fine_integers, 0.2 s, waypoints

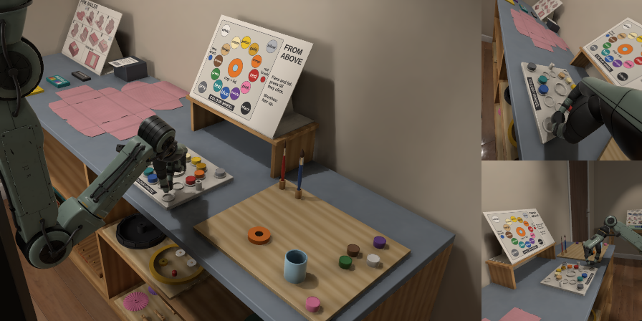R 285 334 72, 0 4 -100, 6 100 4, 13, tips 20 34 148, 20 78 150, 8 54 76, -13 51 68. Base. Camera 554 -799 831, -5 86 -51, 100 7 2
28517,33357,7223,-869,-31390,-647,1255,1975,3423,14825,2046,7807,14965,811,5368,7598,-1344,5140,6757,0,0,0

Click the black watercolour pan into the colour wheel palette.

28525,33309,6917,-872,-31387,-645,0,2183,5211,14332,2309,6029,14450,808,5323,7623,-1342,5143,6749,1,-3,0
